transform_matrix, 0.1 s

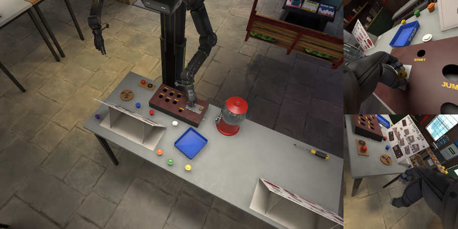R 397 -299 1012, 0 0 -100, 76 65 0, 50, tips 13 8 104, 20 71 106, 5 71 105, -8 34 56, -18 33 50. L 439 418 875, 1 1 -100, -69 -72 -2, 19, tips 14 -23 104, 19 -55 105, 5 -56 104, -8 -34 53, -18 -33 48. Base. Camera 1253 720 2090, -47 -25 -84, -47 88 0
right matrix: -0.646 0.763 -0.003 0.397 0.763 0.646 0.002 -0.299 0.004 -0.001 -1.000 1.012; gripper: 0.050; thumb: 0.013 0.008 0.104; index: 0.020 0.071 0.106; middle: 0.005 0.071 0.105; ring: -0.008 0.034 0.056; little: -0.018 0.033 0.050
left matrix: 0.722 -0.692 0.014 0.439 -0.692 -0.721 0.012 0.418 0.002 -0.019 -1.000 0.875; gripper: 0.019; thumb: 0.014 -0.023 0.104; index: 0.019 -0.055 0.105; middle: 0.005 -0.056 0.104; ring: -0.008 -0.034 0.053; little: -0.018 -0.033 0.048
base: 0.000 0.000 0.000

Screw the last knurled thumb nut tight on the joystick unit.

right matrix: -0.646 0.763 -0.003 0.396 0.763 0.646 0.001 -0.298 0.003 -0.002 -1.000 1.013; thumb: 0.013 0.007 0.105; middle: 0.005 0.070 0.105
left matrix: 0.237 -0.971 0.018 0.440 -0.972 -0.237 0.003 0.417 0.001 -0.018 -1.000 0.875; gripper: 0.004; thumb: 0.014 -0.037 0.100; index: 0.019 -0.049 0.103; middle: 0.005 -0.050 0.102; ring: -0.008 -0.034 0.052; little: -0.017 -0.033 0.046
base: 0.000 0.000 -0.001
